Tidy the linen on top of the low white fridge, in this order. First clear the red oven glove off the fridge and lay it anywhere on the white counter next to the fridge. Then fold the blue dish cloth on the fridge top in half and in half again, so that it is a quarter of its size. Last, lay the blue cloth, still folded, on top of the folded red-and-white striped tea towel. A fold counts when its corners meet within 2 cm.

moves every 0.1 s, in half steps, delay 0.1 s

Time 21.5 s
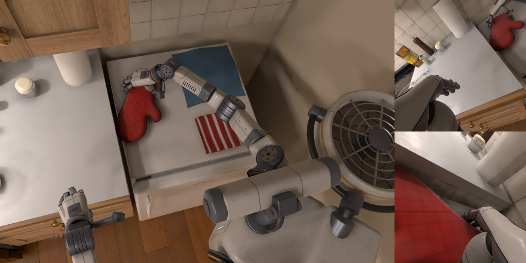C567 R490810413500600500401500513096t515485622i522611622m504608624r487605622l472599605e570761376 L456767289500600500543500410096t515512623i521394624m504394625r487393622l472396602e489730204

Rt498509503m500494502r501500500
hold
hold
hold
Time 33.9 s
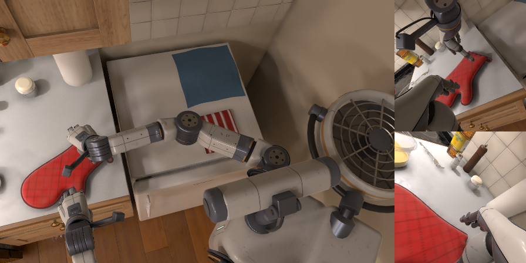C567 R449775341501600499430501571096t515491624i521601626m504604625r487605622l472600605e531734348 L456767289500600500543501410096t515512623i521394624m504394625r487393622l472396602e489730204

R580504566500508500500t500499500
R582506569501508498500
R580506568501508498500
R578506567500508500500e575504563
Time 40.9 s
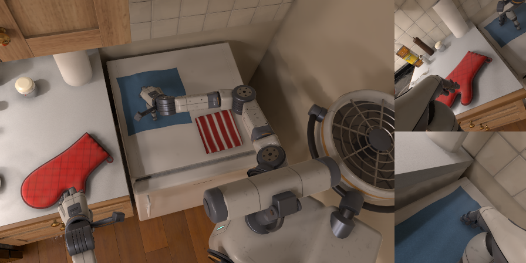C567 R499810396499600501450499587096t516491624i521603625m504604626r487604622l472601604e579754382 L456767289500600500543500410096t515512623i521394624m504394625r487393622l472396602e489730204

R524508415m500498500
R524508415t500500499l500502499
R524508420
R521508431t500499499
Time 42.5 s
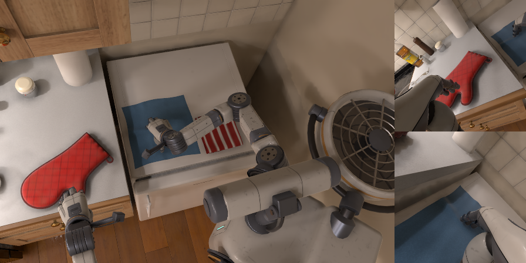C567 R507810364499600501450498587096t515493623i521603625m504605625r487604622l472602603e578761379 L456767289500600500543500410096t515512623i521394624m504394625r487393622l472396602e489730204

R502482499i500489500m500488500r500489500l500491504 L524506551500506500500t500487501i500514501m500512500r500512500l501509504
R501466502t500510500i500489500m500488500r500489500l500493503 L538510574500508500500t500488500i500511500m500512500r500512500l501510504
R508460507t500508500i500487500m500488500r500489500l500489502 L547512587500508500500t500488500i500511500m500512500r500512500l500508503
R521468513500502500500t500503500m500488500r500489500l501492501 L549512592500508500500t500488500i500510500m500512500r500512500l500510502
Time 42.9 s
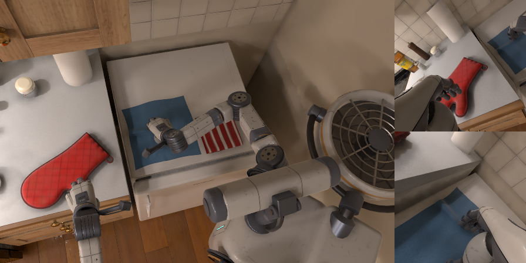C567 R507806364500600501450499587065t515510624i521589626m504590625r487591622l472592608e578759379 L462768299500600500540500408073t515498625i521410626m504408625r488408622l473407608e485730212

R530478519500504500500t500502500i500496500m500495500r500496500 L549514594500508500500t500496500i500501500m500501500r500505500l500506500e476496580
R535490523500506500500i500499500m500499500r500496500l500497500 L549514594500508500500t501483498i500508499m500504499r500505500l500506499e483496583
R539498524498506499500t501512498i500493499m500498499 L548512596502510501500t500497500i500504500m500504500
R539502524498506499500t500502500i500498500m500499500 L549512594502510501500m500505500l500502500
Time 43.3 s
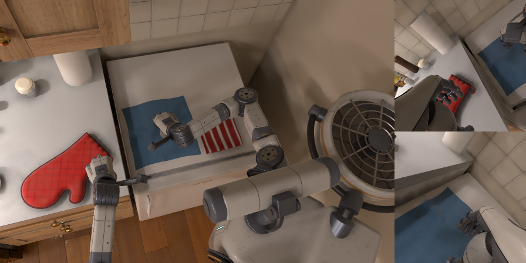C567 R513801368500600501452499588051t515514625i521580625m504580625r487581622l473584609e583756382 L472771320500600500534500406054t515486624i521418626m504416625r488418622l473417609e480730230

R539504524t501512498i500493499m500495499 L549514592500508500500
R539504524501504498500t499495501i500503501m500500501 L547518594500510500500
R539504524499506498500 L541526592502510501500
R539502524498506499500e542470506 L533540590502508501500
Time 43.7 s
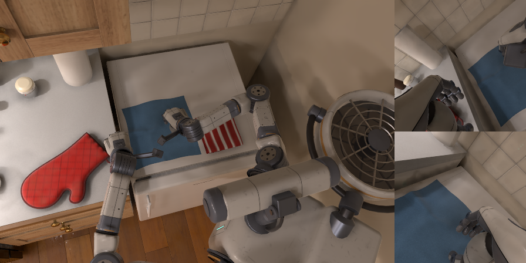C567 R522801374500600500456500590038t516522624i521574625m504577625r487579622l472581610e593753384 L483774341500600499527499404048t515485624i521422626m504421625r488421622l472419609e480732250

R539502522500504500500t500497500 L521556584
R541502525500504500500 L508572576
R537504524498504499500 L498580562
R532504520498504499500 L490574547e530534545
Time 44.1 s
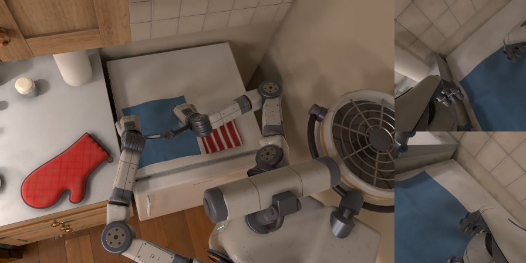C567 R530802379500600500459500591048t515515624i521578626m504578626r487579622l472581610e603747385 L488786359501600499523499403048t515485624i521422626m504421625r488421622l472419609e486738268

R524502516500504500500 L488562532e524524530
R519500512 L491546522
R512500508501502498500 L493530515
R505500504 L496514507
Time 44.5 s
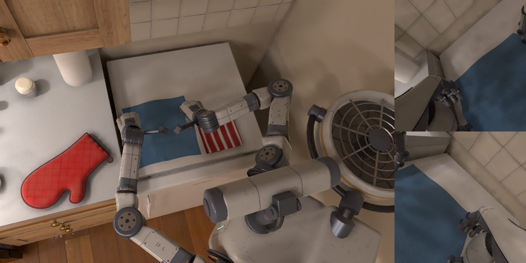C567 R536802383500600499462501592048t515515624i521578626m504578626r487579622l472581610e609743384 L487799368501600500523499403048t515485624i521422626m504421625r488421622l472419609e492744277

hold
R500500500
hold
R500504500 L498502499500502500500
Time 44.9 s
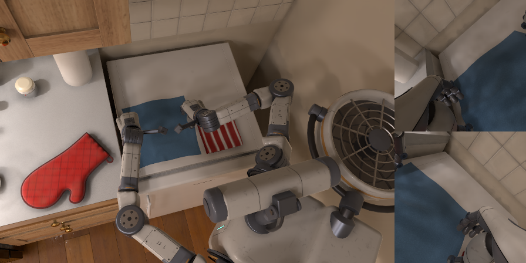C567 R537802383501600499462501593048t515515624i521578626m504578626r487579622l472581610e609743384 L486801369500600500523500403048t515485624i521422626m504421625r488421622l472419609e493745278

R501512498 L497512497
R503520497499502502500 L497522497
R503526497 L495530494499500502500
R501526498 L495528494
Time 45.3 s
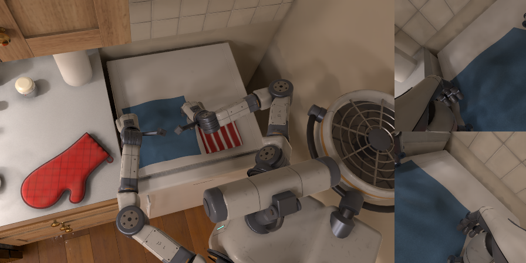C567 R537805383500600499463501593048t515515624i521578626m504578626r487579622l472581610e609743384 L485804368500600500523500403048t515485624i521422626m504421625r488421622l472419609e493746277

R501520498 L495522494
R502514499 L497516495
hold
hold
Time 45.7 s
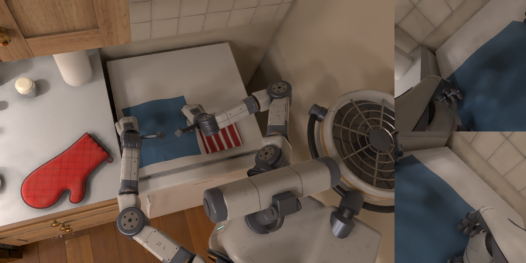C567 R538809382500600499463501593048t515515624i521578626m504579626r487579622l472581610e609745384 L485808367499600500523501403048t515485624i521422626m504421625r488421622l472419609e494749277

hold
R500502500 L500506500
R498504499m500500499 L500508500
R498506499 L499510498i500499500
R500508500
R500508500500500500500
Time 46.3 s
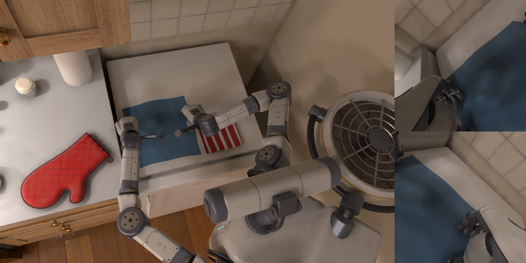C567 R537809382500600500463500593048t515515624i521578626m504578625r487579622l472581610e609745384 L485808367499600501523501403048t515485624i521422625m504422625r488421622l472419609e494749277

Ri501501500 L501512498
Rm500500501 Lm500500501
Ri501501499 Li500499500
R500508500 Lt500499500
Ri500501500
Li500498500
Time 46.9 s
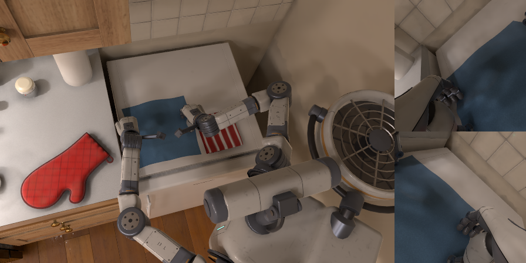C567 R537809382500600500463500593048t515515624i521578625m504578625r487579622l472581610e609745384 L485808367499600501523501403048t515485624i521422625m504422625r488421622l472419609e494749277

Rt500505500i500496500m500495500r500494500l500496500 Lt500495500i500504500m500505500r500505500l500505500
Ri500495500 Li500505500
Ri500495500r500494500 Lm500505500r500505500l500505500
R502510499t500505500i500496500m500496500r500494500l500496500 L499512498t500495500i500505500m500505500r500505500l500505500
Ri500496500m500496500r500494500l500496500 Li500505500m500505500r500505500l500505500
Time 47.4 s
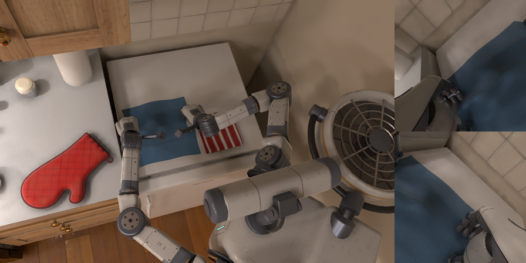C567 R537809382500600500463500593042t515517624i521574625m504574625r487574622l472578609e609745384 L485808367499600501523501403041t515482624i521425625m504426625r488426622l472424609e494749277

R502508501t500505500i500496500m500496500r500494500l500496500 Lt500495500i500505500m500505500r500505500l500505500
Ri500496500m500496500r500494500l500496500 Lt500495500i500505500m500505500r500505500l500505500
Rt500505500i500496500m500496500r500494500l500495500 Lt500495500i500505500m500505500r500505500l500505500
R502510501t500505500i500496500m500496500r500494500l500495500 Lt501495500i500505500m500505500r500505500l500505500
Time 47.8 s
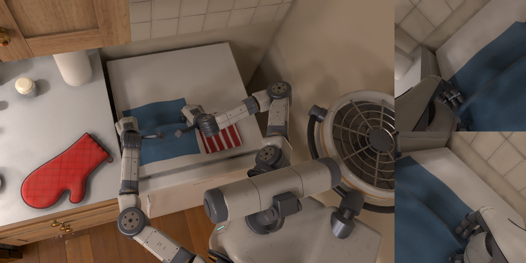C567 R537809382500600500463500593034t515520624i521570625m504569625r487566622l472573610e609745384 L485808367499600501523501403032t514479625i521431625m504432625r488432622l472430609e494749277

Rt501506500i500496500m500496500r500494499l500495500 Lt501494500i500505500m500505500r500505500l500505500
Rt501506500i500496501m500496501r500494499l500494500 Lt501494500i500505500m500505500r500505500l500505500
Rt501507499i500496500m500496500r500494500l500494500 Lt500494500i500504500m500505500r500505500l500505500
R501508502t500507500i500495500m500495500r500495500l501494500 Lt500493499i500505500m500505500r500505500l500505500
